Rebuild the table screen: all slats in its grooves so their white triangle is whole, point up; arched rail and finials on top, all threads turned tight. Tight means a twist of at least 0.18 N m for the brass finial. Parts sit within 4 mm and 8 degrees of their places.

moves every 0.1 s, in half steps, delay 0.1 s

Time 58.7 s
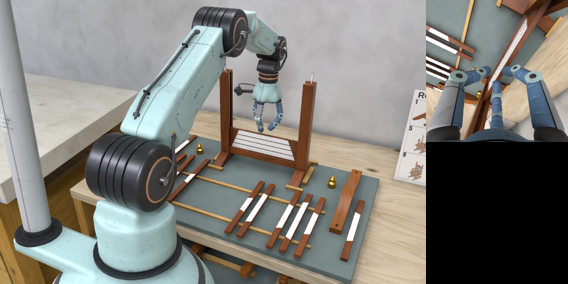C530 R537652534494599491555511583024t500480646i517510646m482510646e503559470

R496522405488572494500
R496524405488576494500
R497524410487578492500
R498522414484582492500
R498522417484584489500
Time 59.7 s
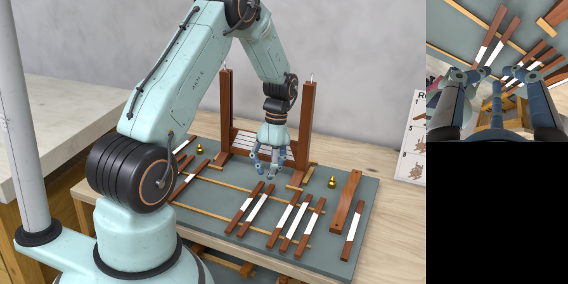C530 R535665484488597478581497442024t500480646i517510646m482510646e507539453

R497522420482584483500
R497520420482582483500
R498522417480580480500
R498524414480580480500
R497524412480578480500
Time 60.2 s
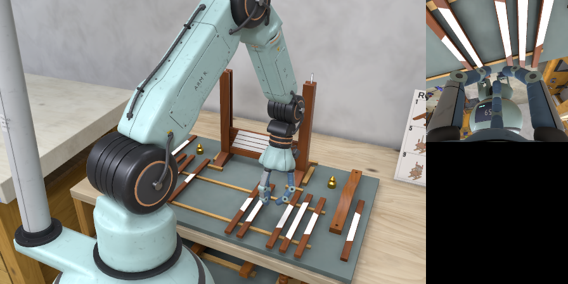C530 R534671460485595473514475404024t500480646i517510646m482510646e511538447

R497524410480574480500
R497526410481566482500
R499530418484554485500
R498530444490534490500
R498526474495514494500
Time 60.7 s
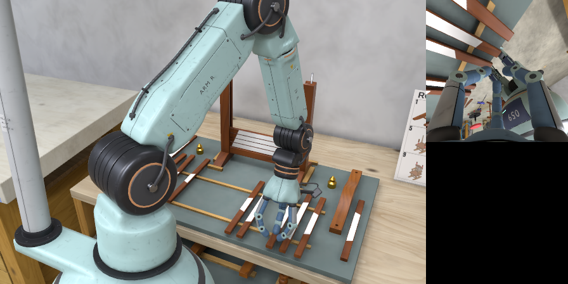C530 R533678439482593468460464416024t500480646i517510646m482510646e517539442

R500516490498504497500
R499506498
R500500500500500500500
hold
R501500502
hold
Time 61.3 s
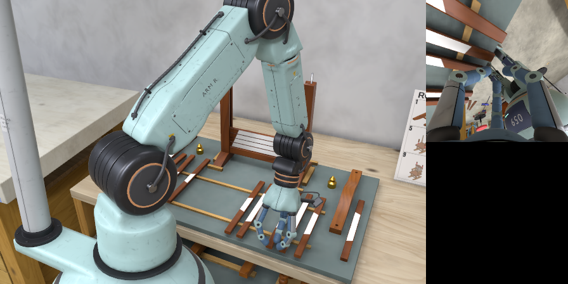C530 R533681437483593468456463418024t500480646i517510646m482510646e520541442

hold
hold
R500512500
R501524502
R501526502
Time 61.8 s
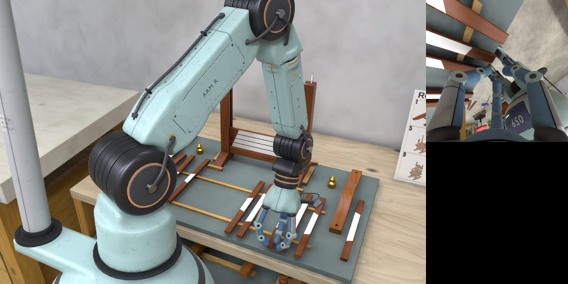C530 R533683437483593468456463418024t500480646i517510646m482510646e520542443

R498520501
R486512505500498500500
R478504511
R474500515501496502500
R475500514501496502500
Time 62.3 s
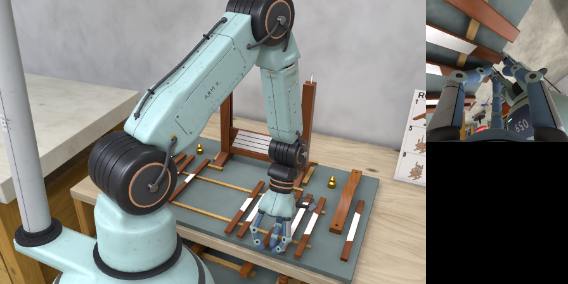C530 R530687439483593467458463417024t500480646i517510646m482510646e521546446

R484500509
hold
hold
hold
R503496498
R505492496
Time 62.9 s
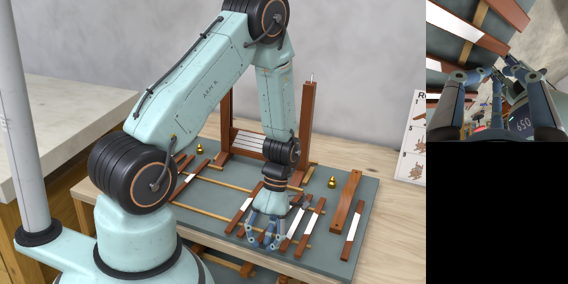C530 R527687441483593467459463417024t500480646i517510646m482510646e519545447

R503480498500502500500
R503468500
R505468506501496502500
R510476513504486505500
R516486518511458512500
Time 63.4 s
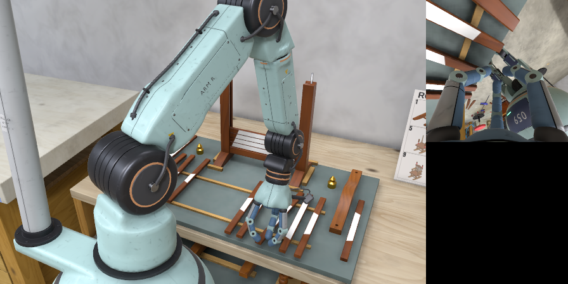C530 R529680441483593468461464415024t500480646i517510646m482510646e516540444

R517494520517430520500
R517496520520416523500
R516498518521412524500
R515500516520412523500
R515500516521410522500
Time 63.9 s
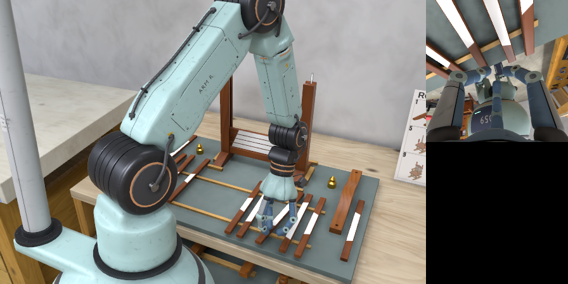C530 R533679446486595472532478408024t500480646i517510646m482510646e516539444

R513500518520410520500
R514500515520410520500
R512500513519410518500
R512500513518410517500
R511500514516408515500
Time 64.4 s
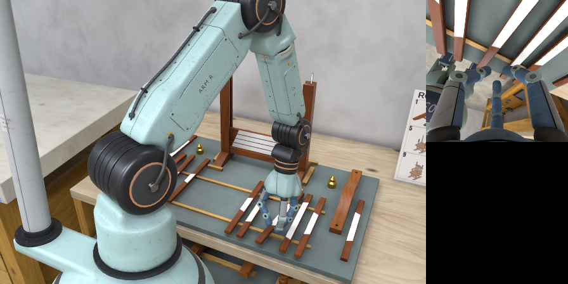C530 R537679450489597478589501455024t500480646i517510646m482510646e516539443

R511500514516408515500
R512500513515408514500
R512500513515408514500
R512498513514406512500
R512500513514408509500
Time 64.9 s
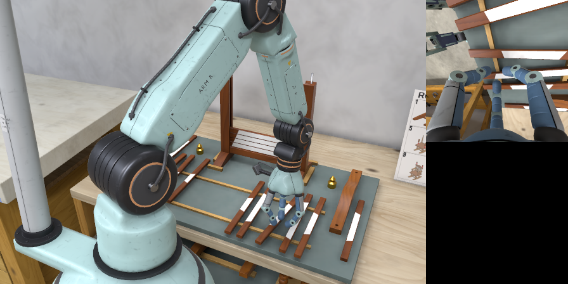C530 R540679455492598484590514542024t500480646i517510646m482510646e516538443

R512500513514408509500
R511500514513406508500
R512500516512406506500
R514500515511406504500
R514500515511406504500
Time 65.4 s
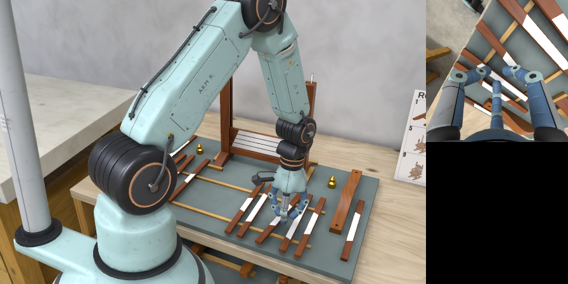C530 R544678459495599491523510597024t500480646i517510646m482510646e516538443

R514500515510406503500
R513500518508406501500
R513502518510406500500
R515504516509414498500
R516508518506422498500
